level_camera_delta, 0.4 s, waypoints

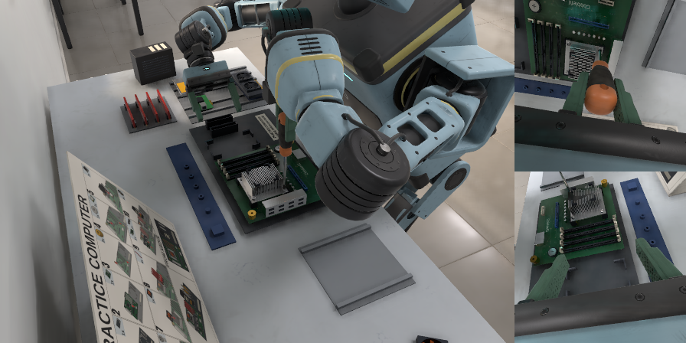R -106 601 904, 33 57 -75, -92 0 -40, 90. L 49 521 713, 0 100 -1, 37 -1 -93, 31. Base. Camera 732, -1 66 75, 100 2 0

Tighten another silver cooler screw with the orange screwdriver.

R500500500 L500503500500497500469 B500500500
